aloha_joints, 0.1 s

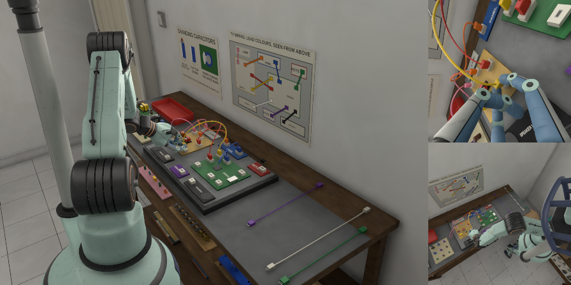R joints -65 49 102 -89 46 -35, 391 459 70, 74 -1 -67, -67 6 -74, 21, tips 0 28 102, 13 0 145, -14 2 146. Torso joints 320. Base. Camera -115 -676 758, 43 76 -49, 84 -53 -8
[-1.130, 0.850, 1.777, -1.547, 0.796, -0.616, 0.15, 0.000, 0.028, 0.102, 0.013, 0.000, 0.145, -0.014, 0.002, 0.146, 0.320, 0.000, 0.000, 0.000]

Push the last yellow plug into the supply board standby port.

[-1.128, 0.857, 1.773, -1.549, 0.795, -0.616, 0.04, 0.000, 0.028, 0.102, 0.002, 0.001, 0.141, -0.003, 0.002, 0.141, 0.319, 0.000, 0.000, 0.000]
